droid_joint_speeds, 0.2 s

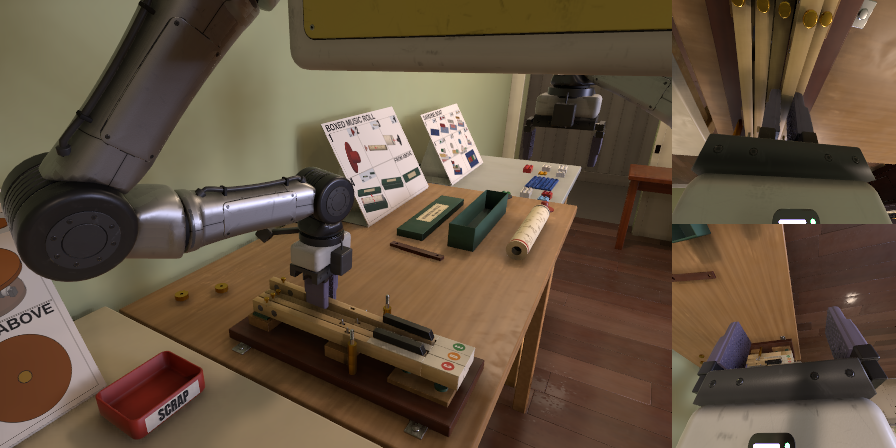R joints 48 3 -54 84 41 -110 57, 517 24 270, 0 0 -100, 0 -100 0, 94. L joints -39 22 -3 128 13 -86 105, 157 299 79, 0 4 -100, 100 -1 0, 12. Torso joints 518. Camera -351 -65 455, 78 51 -37, 54 -84 -1

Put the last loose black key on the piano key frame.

[0.00, 0.00, 0.00, 0.00, 0.00, 0.00, 0.00, 0.00, 0.01, -0.03, -0.01, -0.04, -0.08, 0.03, 0.03, 0.92, 0.000]
